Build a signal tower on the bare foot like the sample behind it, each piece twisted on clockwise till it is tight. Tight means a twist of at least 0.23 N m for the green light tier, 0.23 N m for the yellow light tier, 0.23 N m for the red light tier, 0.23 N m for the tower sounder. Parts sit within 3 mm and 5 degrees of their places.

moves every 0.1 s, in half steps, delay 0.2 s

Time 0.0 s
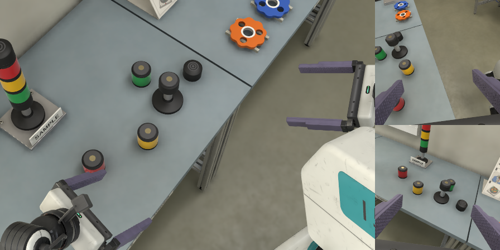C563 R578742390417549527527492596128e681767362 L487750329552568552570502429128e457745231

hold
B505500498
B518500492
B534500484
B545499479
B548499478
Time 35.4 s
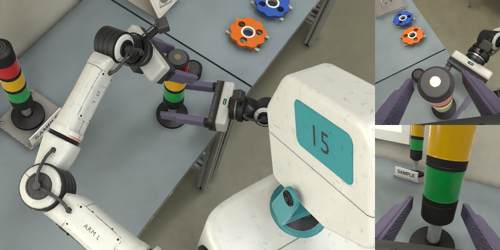C563 R507795415405521522522500597090e634799363 L516755416554576536556500417090e453728326

R566498498496508486500 L477524481504482495500
R593504507492518475500 L480552482507468491500
R595508534489528467500 L484570481510460489500
R581510565486534462500 L489574481512458488500e466534425
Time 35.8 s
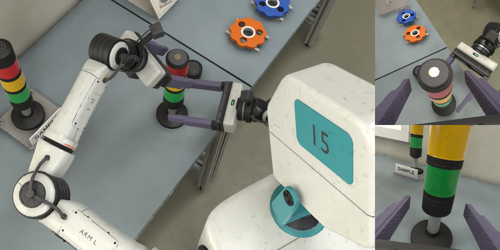C563 R521795415409531528529500596100e642799358 L512761413551573546567500425100e447733317

R558508584482538462500 L492576479513456490500e475532431
R537508589479540466500 L496576474513458490500e486544441
R517506579480538470500 L498566473514462492500
R504504565482534474500 L497556476510466494500
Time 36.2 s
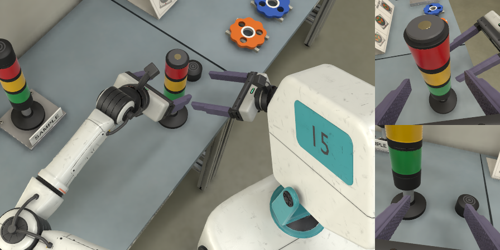C563 R535797431431558544554501584100e633798366 L510777408538564567587500451100e441741302

R499502545489524481500 L498538485507476496500
R498500527494514490500e470482532 L496524493506486499500
R498500513e491488520
R500500504499502498500 L500504500500498500500
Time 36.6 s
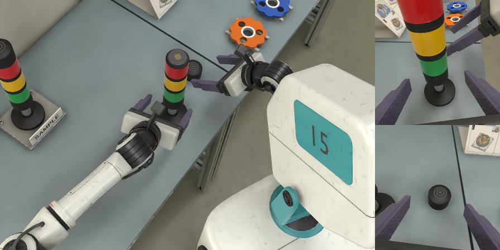C563 R535797441448570548568500573100e621794377 L510786404527558577595500467100e442751296

L500500500
L500500500
hold
hold
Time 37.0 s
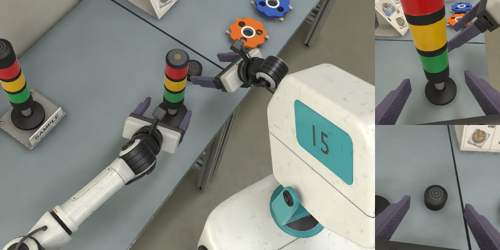C563 R535797443450572549569500572100e620794378 L509787404525558578595500469100e442752296

R495506503e505498504 L501504506500500500497
R489516509500500500493e508494509 L505510516500500500492
R481528519e513486518 L509520527
R471538525499500503485e506486517 L511526538500500500487
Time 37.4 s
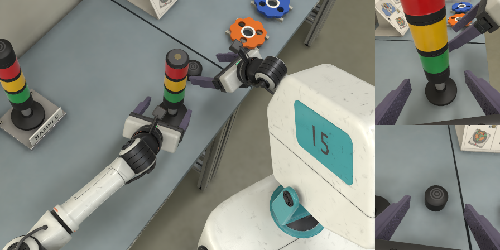C563 R534799443450572549569499572100e621793379 L510788406525558578595500469096e443752297

R468544529 L513528541
R469542526500500500490 L513526541500500500492
R474534523 L511522533
R481528519500500500497 L507518524502500499497
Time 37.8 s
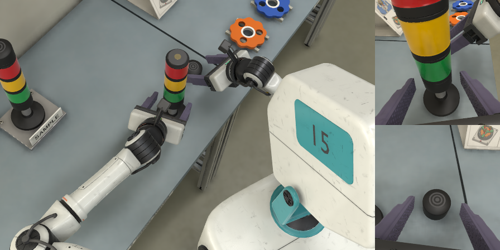C563 R527808449450572548570500572075e620791382 L513794415525558577595500469075e447756305

R486518511 L505512516
R491508505 L502506511
R498504504 L500502504
hold
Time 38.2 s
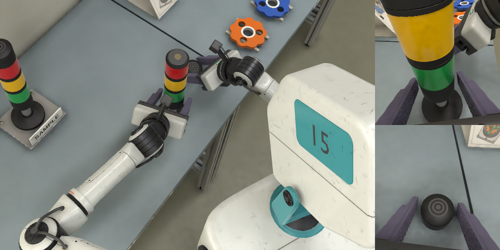C563 R524812452450572548569500572072e617791382 L514797419526557578595499469072e449758308

hold
R500498500501500502471 L500500500500498500471
hold
hold
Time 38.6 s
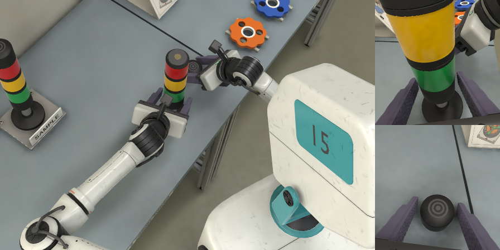C563 R524812452450571548569500572072e617791382 L514797419525557578595500469072e449759308

R500500500
hold
hold
hold
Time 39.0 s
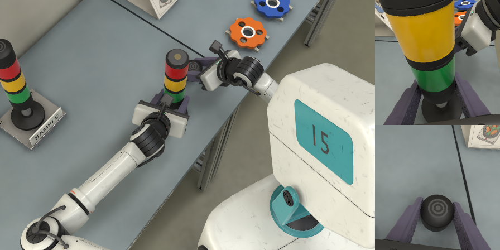C563 R524812452449571549569500572054e617791382 L514797419525557578595499470055e449759308

hold
R500488500
R499470498500498500500e506484522
R496440493500488500500e515468545
R492414486499474498500
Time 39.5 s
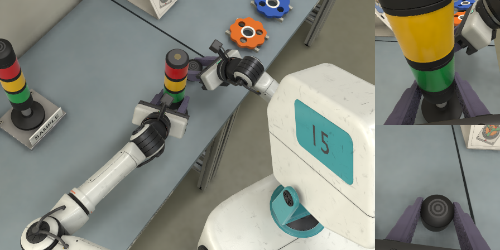C563 R524809452449571549569500572054e618790384 L514797419525557578595499470055e449759308

R486396480499462498500
R483388475500456500500
R484386473498454501500
R484386473498452501500e475438548
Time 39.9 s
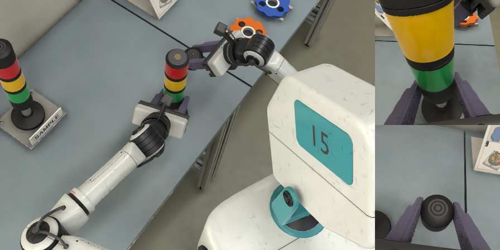C563 R521785447438571532545499589054e619779395 L514797419525557578595499470055e449759308

R485386474500452500500e466434544
R484388473500454500500e460426543
R485388472500454500500e457420537
R488390472500454500500e454414532
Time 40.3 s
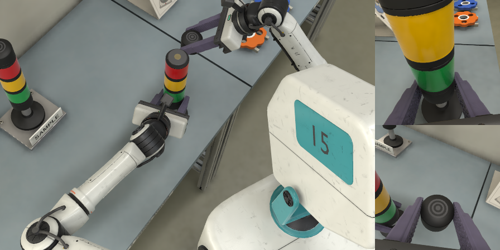C563 R517760441431572507510500600054e612764406 L514797419525557578595499470055e449759308

R490398476500458500500e459414525
R492414479500466500500e473414521
R493440485500478500500e487436513
R498464492501486502500e492462507
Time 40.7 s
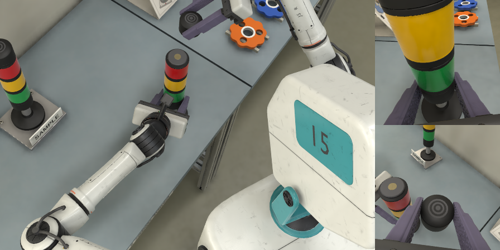C563 R515739436432572486480500598054e604745412 L514797419525557578595499470055e449759308

R498484497
hold
hold
hold
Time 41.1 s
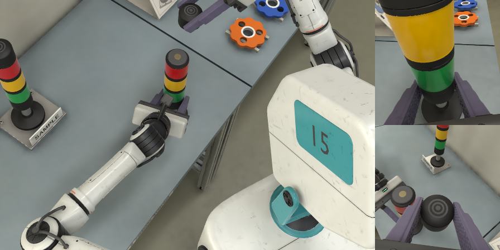C563 R515736435432571484476499597054e603740412 L514797419525557578595499470055e449759308

R497500488500496500500
R493502474499490498500e500496500
R486504450499482498500e501492502
R480502432500476500500e503494501
R479504422498472501500e495498499
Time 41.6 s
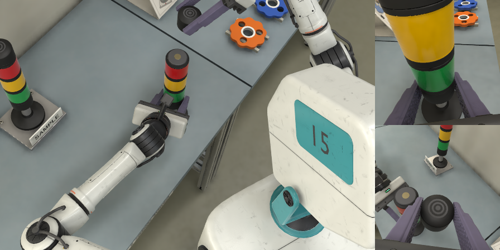C563 R514736431433572480471500596054e603739413 L514797419525557578595499470055e449759308

R480506424498472501500e484504496
R486518445500480500500
R492526472500490500500
R498524489498496501500
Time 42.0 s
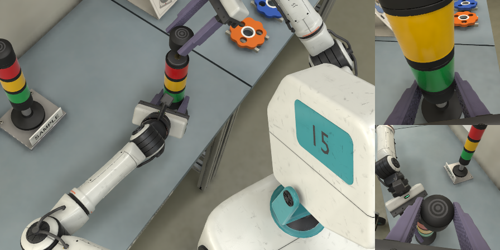C563 R509737415438572467453500588054e600740412 L514797419525557578595499470055e449759308

R501520497
R501514502
R499506503
R499506503
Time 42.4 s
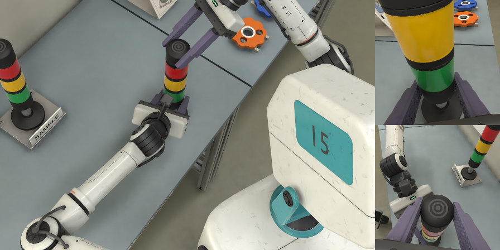C563 R509742412439571465450500587054e601744412 L514797419525557578595499470055e449759308

hold
hold
R499506503502510499500
R498506504502520499500
R499506505500528500500
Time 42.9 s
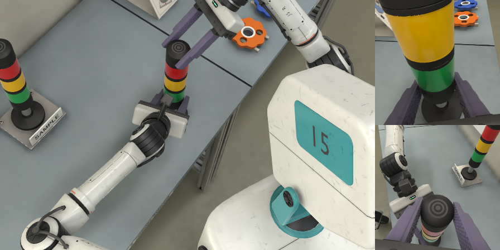C563 R509742412438571467453500588054e602744412 L514797419525557578595499470055e449759308

R499506505500536500500
R499506505500538500500
R498506508499538498500
R498506508499538498500
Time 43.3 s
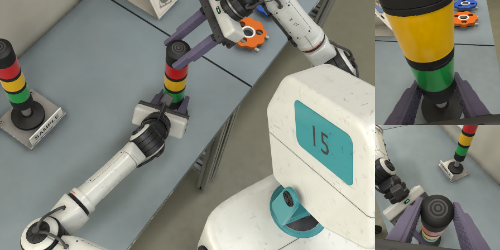C563 R509742413432571483476500597054e607747412 L514797419525557578595500470055e449759308

R500506507500538500500
R500504507500538500500
R500504507499540498500e495502499
R501504506499540498500
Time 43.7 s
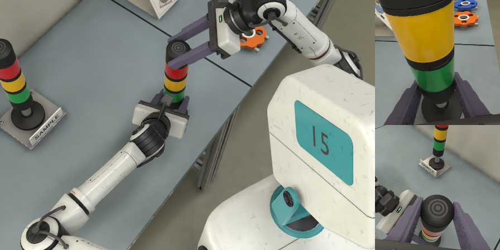C563 R508742414430571503504500600054e609748412 L514797419525557578595499470055e449759308

R501504506502538499500 L500500500
R501504506500538500500
R502504508499538498500
R502504508499538498500
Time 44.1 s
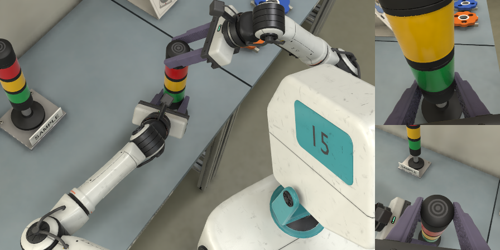C563 R509742416433571523533500594054e607747412 L514797419525557578595499470055e449759308

R503504505500540500500e477478500
R503504505500540500500e484458505
R503504505499538498500e484446505
R503504505499538498500e483440503
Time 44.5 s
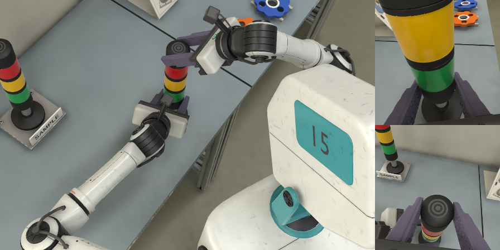C563 R509743417445571543562500579054e602741412 L514797419525557578595499470055e449759308

R505502504499538498500e482442501
R505502504500538500500e475442497
R505502504499538498500e475442494
R505502504499532498500e479446492
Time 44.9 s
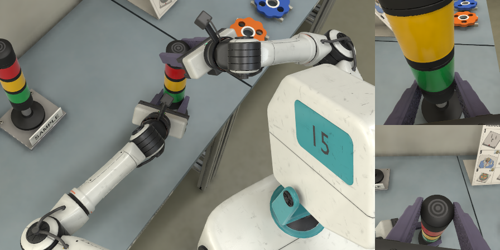C563 R510743417457571556579500561054e598728412 L514797419525557578595499470055e449759308

R504502502500524500500e483458491
R504502502500514500500
hold
hold
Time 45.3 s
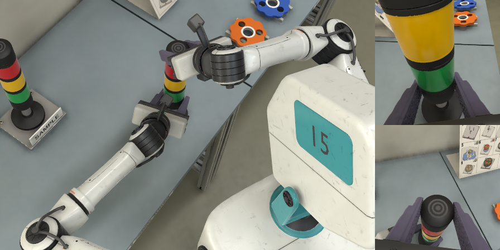C563 R511743418467571562588500547054e595720411 L514797419526557578595500468055e449758308

R500500500500500500500
hold
hold
hold
R501500502500502500536 L498500501498498501535
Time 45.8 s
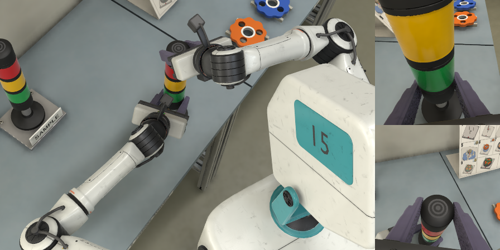C563 R511743418466571562588500548054e595720411 L514797419526557578595500469055e449759308

hold
hold
hold
hold
hold
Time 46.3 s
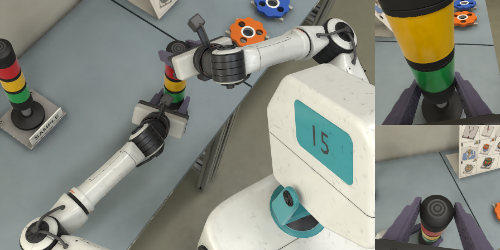C563 R511743418466571562588500547090e595720411 L514797419525558578595500469089e449758308

hold
hold
R507498489499502498508e498482497 L498498489500500500508
R515494475499500498510e512468500 L493492474500502500510
R532490460500480500500e549464508 L481474449497508502500
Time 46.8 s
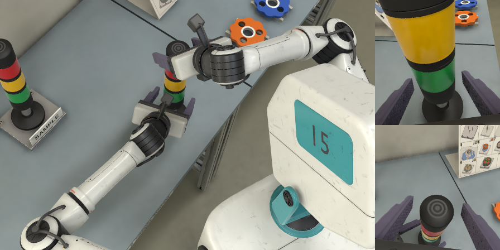C563 R511743418467571562588500547090e595718411 L514797419525558578595500469090e449758307

R547488451500462500500e587476517 L469458430490514503500
R567488453500450500500 L463452422485516507500
R577488461500446500500 L455450422485518507500
R579490469498450501500 L457454428487518506500
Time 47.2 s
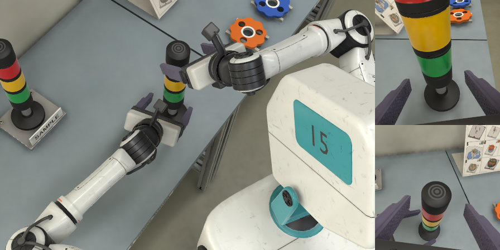C563 R521740407453571553574500567100e612714414 L507789404530563572592500462100e441747296

R574492476498458501500 L461460439487514506500
R553494484500470500500 L474470457490510503500
R532496490499482498500 L485482474494508501500
R514498496499492498500 L490492487
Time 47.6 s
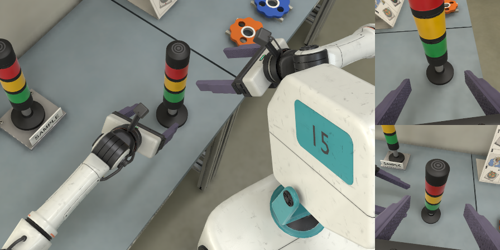C563 R536738402439570537552500585100e638720412 L500781392534569564588500453100e437737284

hold
hold
hold
hold
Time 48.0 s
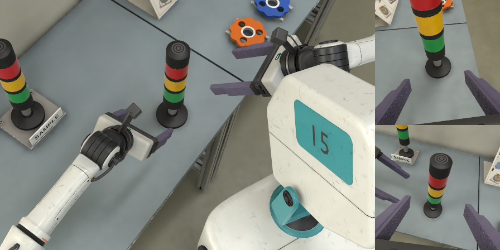C563 R539738401437570533547500588100e641721412 L498779389535571562587500451100e437736283

hold
hold
hold
hold
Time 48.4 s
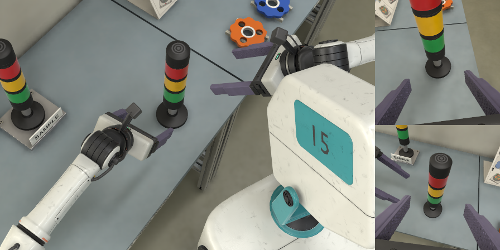C563 R539738401437571533547500588100e641721412 L498779389535571561587500451100e437736283

hold
hold
hold
hold
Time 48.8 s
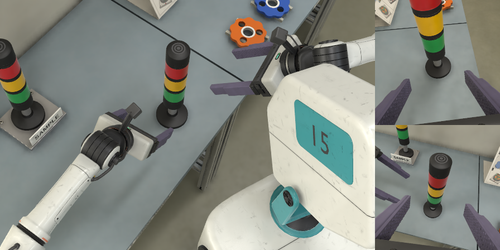C563 R539738401437571533547500588100e641721412 L498779389535571561587500451100e437736283

done
